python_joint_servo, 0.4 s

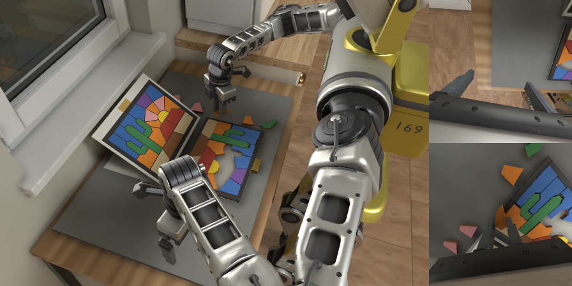R joints 53 39 -72 108 -119 92 13, 388 -140 76, 0 0 -100, -79 62 0, 25. L joints 57 90 -68 132 -98 81 33, 296 341 170, 1 0 -100, -18 -98 0, 110. Torso joints 474. Base. Camera 132 637 839, 22 -63 -75, -94 -33 0
right.servo_j([0.917, 0.673, -1.262, 1.890, -2.085, 1.604, 0.225])
right.gripper.move(0.025)
left.servo_j([0.989, 1.563, -1.185, 2.299, -1.709, 1.422, 0.568])
left.gripper.move(0.110)
torso.move(0.474)
base.move(0.000, 0.000, 0.000)

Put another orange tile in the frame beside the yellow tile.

right.servo_j([0.902, 0.471, -1.322, 1.917, -2.156, 1.682, 0.442])
right.gripper.move(0.021)
